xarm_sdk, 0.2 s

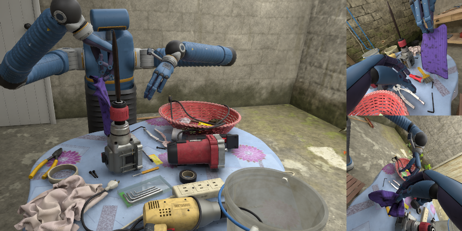R 845 -66 982, 0 0 -100, -24 97 -1, 0, tips 15 33 144, 24 49 142, 7 49 142, -9 36 58. L 800 109 892, 7 -46 -89, -95 25 -21, 34, tips 15 -16 145, 24 -66 142, 6 -66 142, -9 -31 71. Camera 1753 -85 1203, -88 28 -38, 28 96 4
right.set_servo_cartesian([845.4, -65.9, 981.6, -179.7, 0.1, -166.2])
right.set_gripper_position(1)
right.move_thumb(14.7, 33.5, 143.8)
right.move_index(23.7, 48.5, 142.1)
right.move_middle(6.9, 48.6, 141.9)
right.move_ring(-8.9, 35.9, 57.6)
left.set_servo_cartesian([800.1, 109.1, 892.3, -166.9, -24.6, -110.5])
left.set_gripper_position(252)
left.move_thumb(14.9, -16.5, 144.7)
left.move_index(23.7, -65.9, 142.1)
left.move_middle(6.1, -65.9, 142.1)
left.move_ring(-8.8, -31.3, 70.8)

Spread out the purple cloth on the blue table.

right.set_servo_cartesian([848.8, -84.5, 965.7, -179.7, 0.0, -166.2])
right.set_gripper_position(0)
right.move_thumb(16.0, 53.9, 141.8)
right.move_index(21.6, 39.1, 138.3)
right.move_middle(5.9, 38.8, 136.8)
right.move_ring(-8.8, 35.3, 58.0)
left.set_servo_cartesian([800.1, 109.0, 892.4, -166.9, -24.6, -110.5])
left.set_gripper_position(253)
left.move_thumb(14.8, -16.5, 144.7)
left.move_index(23.4, -66.6, 142.3)
left.move_middle(6.1, -66.1, 142.2)
left.move_ring(-8.8, -30.9, 70.8)
